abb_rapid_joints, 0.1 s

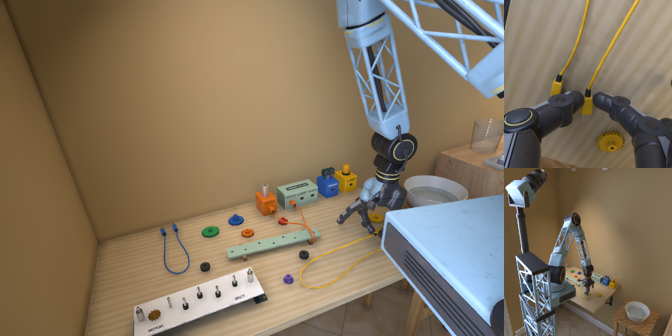R joints -38 45 -31 142 102 22 -124, 443 63 46, 3 2 -100, 81 59 4, 9, tips 0 -16 174, 30 104 172, 0 16 178, -30 106 171. Torso joints 586. Camera -198 491 610, 90 -9 -43, -14 -99 -7
MoveAbsJ [-37.7,44.8,-30.9,142.5,102.5,22.4,-124.1], vmax, fine, tool0;
g_MoveTo 8.7;
Set_thumb [0.0,-16.5,174.5];
Set_index [30.3,104.1,172.0];
Set_middle [0.0,15.5,177.6];
Set_ring [-30.3,105.7,170.6];
Set_torso [585.8];

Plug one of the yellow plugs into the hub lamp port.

MoveAbsJ [-39.2,38.6,-34.3,141.1,84.4,22.6,-114.8], vmax, fine, tool0;
g_MoveTo 0.0;
Set_thumb [0.0,7.0,164.1];
Set_index [30.3,98.4,174.5];
Set_middle [0.0,-19.6,158.5];
Set_ring [-30.3,97.7,174.6];
Set_torso [586.8];
